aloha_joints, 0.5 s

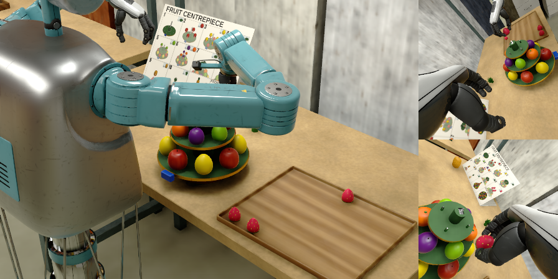R joints 84 51 -79 118 68 -64 33, 461 -137 1106, 0 0 -100, 79 61 0, 25, tips 15 26 124, 21 66 125, 4 66 125. L joints 65 54 -36 107 90 -87 -13, 458 238 1185, 0 0 -100, -53 85 0, 55, tips 15 -12 124, 21 -81 125, 4 -82 125. Torso joints 403. Base. Camera -697 -1176 1897, 62 60 -51, 69 -73 -2
[1.134, 0.936, -0.626, 1.866, 1.572, -1.520, -0.224, 0.58, 0.015, -0.012, 0.124, 0.021, -0.081, 0.125, 0.004, -0.082, 0.125, 1.475, 0.884, -1.384, 2.067, 1.179, -1.120, 0.579, 0.26, 0.015, 0.026, 0.124, 0.021, 0.066, 0.125, 0.004, 0.066, 0.125, 0.403, 0.000, 0.000, 0.000]

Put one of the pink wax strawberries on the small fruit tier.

[1.133, 0.936, -0.626, 1.867, 1.572, -1.520, -0.223, 0.58, 0.015, -0.012, 0.124, 0.021, -0.081, 0.125, 0.004, -0.081, 0.125, 1.435, 0.704, -1.411, 2.002, 1.043, -1.142, 0.708, 0.10, 0.016, 0.041, 0.120, 0.021, 0.056, 0.122, 0.004, 0.062, 0.123, 0.403, 0.000, 0.000, 0.000]
